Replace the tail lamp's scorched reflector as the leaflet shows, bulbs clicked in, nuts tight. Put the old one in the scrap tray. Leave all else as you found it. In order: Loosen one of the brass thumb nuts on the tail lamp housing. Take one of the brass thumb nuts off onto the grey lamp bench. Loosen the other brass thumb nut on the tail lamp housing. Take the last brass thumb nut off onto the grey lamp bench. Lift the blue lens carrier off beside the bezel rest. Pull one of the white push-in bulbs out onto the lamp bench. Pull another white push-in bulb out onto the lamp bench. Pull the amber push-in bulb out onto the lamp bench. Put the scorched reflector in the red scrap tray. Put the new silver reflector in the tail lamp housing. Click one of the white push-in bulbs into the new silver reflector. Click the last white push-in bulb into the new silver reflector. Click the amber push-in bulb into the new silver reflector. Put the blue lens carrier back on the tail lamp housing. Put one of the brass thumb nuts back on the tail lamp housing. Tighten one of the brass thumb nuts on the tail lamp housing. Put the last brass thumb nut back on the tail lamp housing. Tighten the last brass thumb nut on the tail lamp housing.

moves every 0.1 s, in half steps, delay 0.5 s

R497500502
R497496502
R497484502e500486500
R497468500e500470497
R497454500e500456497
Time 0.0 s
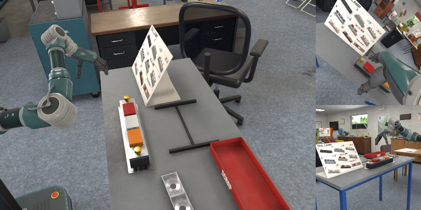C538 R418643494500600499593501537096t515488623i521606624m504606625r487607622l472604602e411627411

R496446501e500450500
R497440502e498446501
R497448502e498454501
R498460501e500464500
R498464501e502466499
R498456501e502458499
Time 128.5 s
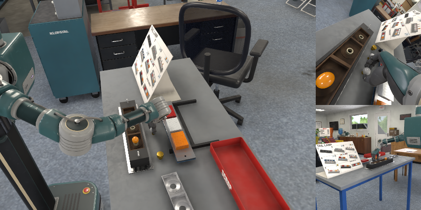C538 R482697461500600500478500597024t515528624i524567625m506567625r490542556l478541551e432629386

Rr500499504l500500503
Rr500501503l500500502
R498486501r500500502l500500502
R498466501r500500502
R497444500
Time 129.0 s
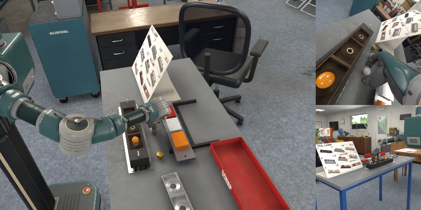C538 R482697461500600500478500597042t515518624i524575625m506575625r490540562l479539556e432629386

R493430497
R479434481
R458456454e475472440
R438480426
R429494413
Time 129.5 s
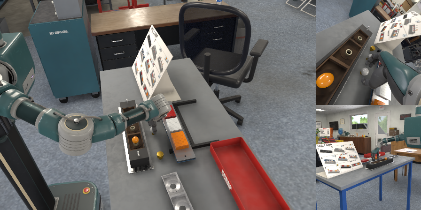C538 R482692461500600500478500597042t515518624i524575625m506575625r490540566l479539559e432627385

R435506421
R447520439
R468532464
R484538484
R494532499
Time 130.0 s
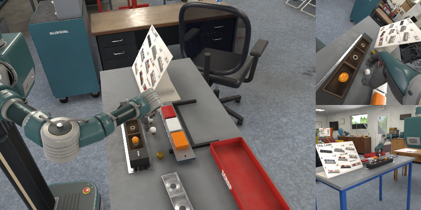C538 R472682447501600500478500597042t515518624i524575625m506575625r490540566l479539559e423621368

hold
hold
hold
Rt500505500i500494500m500495500
R498500501t500511500i500489500m500489500
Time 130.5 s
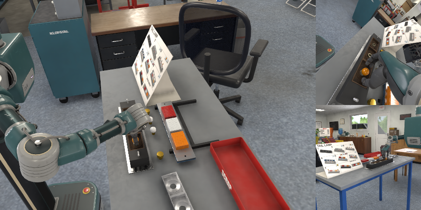C538 R465689438500600500478500597042t515518624i524575625m506575625r490540566l479539559e416623361

Rt500511500i500488500m500488500
Rt500510500i500494500m500493500
Rt500502500i499496500m500495500
Rt500503499i499496499m500497499
Rt502515495i498490497m500491496r500500498l500500498
Rt503528489i498485494m500486493r500500497
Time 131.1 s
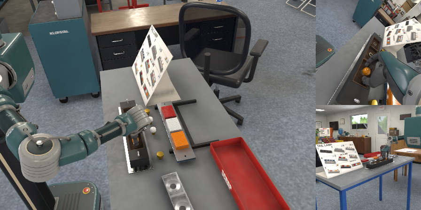C538 R465690438500600500478500597022t515528624i524565626m506565625r490540566l479539559e416624361

Rt504530488i497483494m499485493l501500497
Rt503530488i497482494m499484493r500500497
R498496501r500500497l501501498
R498494501l500500498
R498490501r500500497l500500498
R498488501
R498484501r500501497l500501498
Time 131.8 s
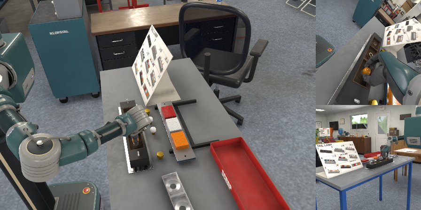C538 R465690438500600500478500597018t515530623i524563625m506563625r490540563l479540557e416624361

R498488501
R498480501t503528489i498484494m500485494l500501498e502486499
R498464501
R513454505t503527489m500486494r499501499l500501499
R541456513t503526490i497486495l500501499
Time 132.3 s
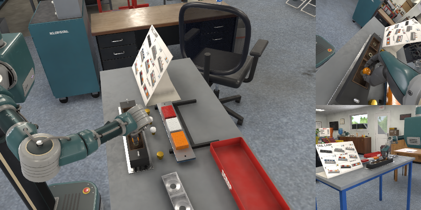C538 R465688438500600500478500597018t515530624i524563626m506563625r490540559l479540553e416623361

R573472520t502525491m499487494
R593492525t502524491i497487495r500502499
R585522521e551514572
R559552515e534524559
R529570507t503526490i498486495e519530541
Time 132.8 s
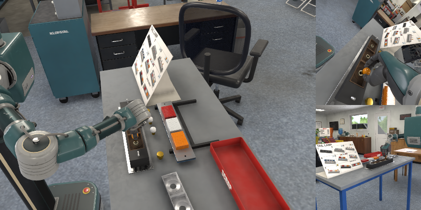C538 R467681438500600500478500597018t515530624i525562625m507563625r490541557l478541551e418620362

R507574503t503527490m500486494
R498560501t503528489i497485495
R497544502m499486493
R498526501t503527490i497486495
hold
